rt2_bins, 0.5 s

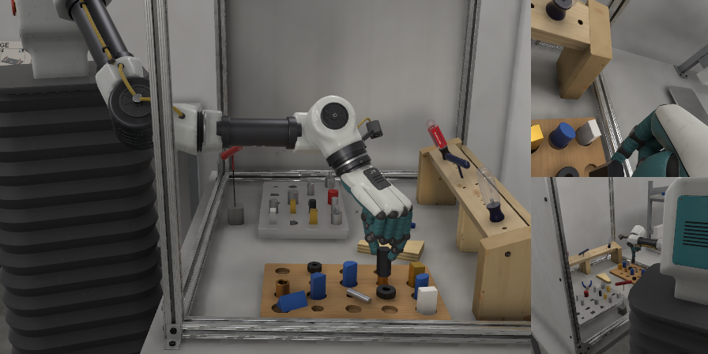R 434 -624 891, 0 -1 -100, 48 -88 1, 8, tips 15 30 124, 16 60 125, 7 45 63, -10 42 57, -22 42 51. Base. Camera -21 -1417 1315, 29 90 -32, 95 -31 -1

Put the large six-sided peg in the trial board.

0 128 184 128 128 128 190 255 128 128 128 128 128 128 128 128 128 128 128 128 128 128 128 128 128 128
